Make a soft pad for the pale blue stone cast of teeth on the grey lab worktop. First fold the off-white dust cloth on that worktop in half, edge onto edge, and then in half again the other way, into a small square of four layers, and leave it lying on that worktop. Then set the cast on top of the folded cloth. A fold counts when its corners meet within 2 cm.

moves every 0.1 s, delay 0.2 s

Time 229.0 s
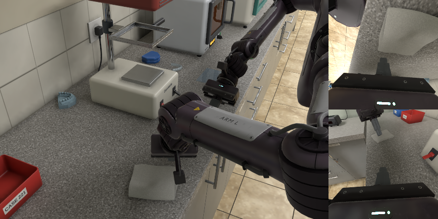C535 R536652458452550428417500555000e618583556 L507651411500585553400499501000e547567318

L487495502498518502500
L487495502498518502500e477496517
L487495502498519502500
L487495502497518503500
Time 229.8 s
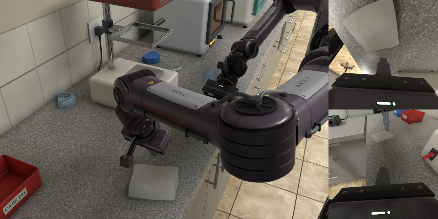C535 R536652458452550428417500555000e618583556 L495648413521589541415496553000e529564333

L487500502497518502500
L487501502498518502500
L488501502498518503500
L488502502498518503500e484490532
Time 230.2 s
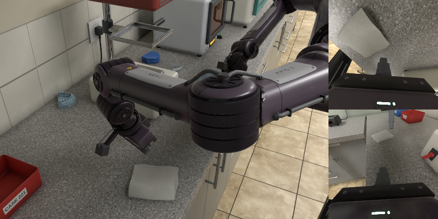C535 R536652458452550428417500555000e618583556 L488648414529591531433496574000e520562345

L488503502498518502500e485487536
Re497498500 L487504502497518502500e486488539
L487504501497518502500
L487504502498518502500
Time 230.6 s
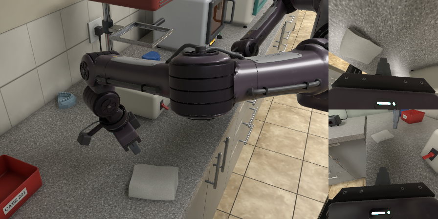C535 R536653458452550428417500555000e618583556 L482650415533592520457496590000e514558359

L488506501498518502500
L488504501498518503500
L491503501498514502500
L494502501499510502500
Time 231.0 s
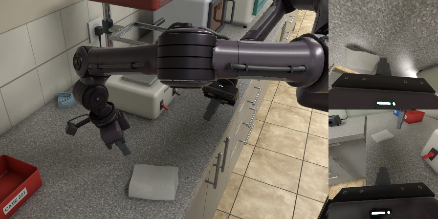C535 R536652458452550428417500555000e618583556 L476652415534594507483499599000e511556374

L498501501499505501500
L500499500
L501499499500500500500
L502499499
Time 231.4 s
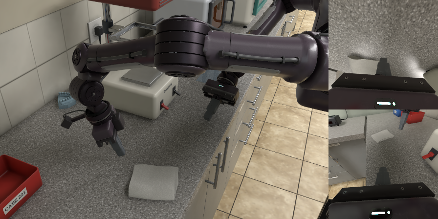C535 R536652458452550428417500555000e618583556 L473653416533594501496500600000e510556379

R500499498501501500500
R494498488503503498500 L508499500500501500500
R486497476504504496500 L513499499500503499500
R480497465506506494500 L515500498500503499500
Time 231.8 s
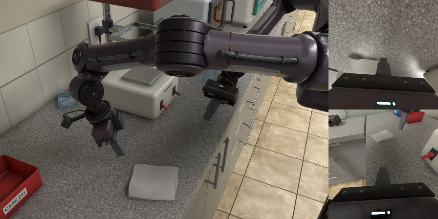C535 R536652457451551429417500557000e615583555 L473653416533594501496500600000e510556378

R476496460508508492500 L515500497501503499500
R475495457509509492500 L516500497501503499500
R475496457509509492500 L517499498500503498500
R476495458508508492500 L517500499500503498500
